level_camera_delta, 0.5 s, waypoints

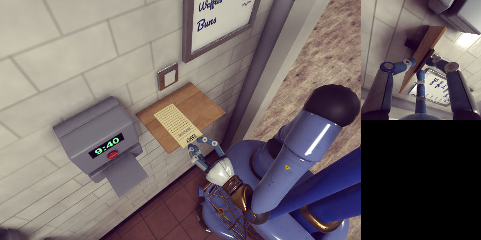R 55 609 311, -62 0 78, 0 -100 0, 24, tips 0 -20 146, 18 10 147, -17 10 147. Camera 600, 0 83 56, 100 -1 0

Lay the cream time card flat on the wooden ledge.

R492501511500500500500t500500500i499500500m500501500
